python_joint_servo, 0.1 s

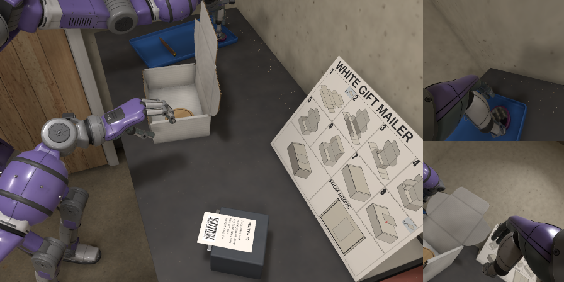R joints 71 41 -64 133 -5 -50 60, 490 29 991, 57 41 -71, 58 41 70, 52, tips 15 13 124, 21 81 125, 4 80 126, -13 81 121. L joints 83 41 3 34 -9 -72 61, 543 678 866, 10 1 -100, 1 -100 -1, 68, tips 15 -9 126, 21 -90 126, 4 -94 126, -13 -93 122. Torso joints 405. Base. Camera 718 -569 1615, -11 67 -74, 99 16 0
right.servo_j([1.235, 0.711, -1.113, 2.328, -0.088, -0.880, 1.049])
right.gripper.move(0.052)
right.move_thumb(0.015, 0.013, 0.124)
right.move_index(0.021, 0.081, 0.125)
right.move_middle(0.004, 0.080, 0.126)
right.move_ring(-0.013, 0.081, 0.121)
left.servo_j([1.446, 0.719, 0.046, 0.597, -0.154, -1.248, 1.067])
left.gripper.move(0.068)
left.move_thumb(0.015, -0.009, 0.126)
left.move_index(0.021, -0.090, 0.126)
left.move_middle(0.004, -0.094, 0.126)
left.move_ring(-0.013, -0.093, 0.122)
torso.move(0.405)
base.move(0.000, 0.000, 0.000)

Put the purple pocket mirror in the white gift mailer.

right.gripper.move(0.053)
left.servo_j([1.471, 0.709, 0.035, 0.507, -0.167, -1.187, 1.082])
left.gripper.move(0.062)
left.move_thumb(0.015, -0.009, 0.125)
left.move_index(0.021, -0.089, 0.126)
left.move_middle(0.004, -0.090, 0.126)
left.move_ring(-0.013, -0.091, 0.122)
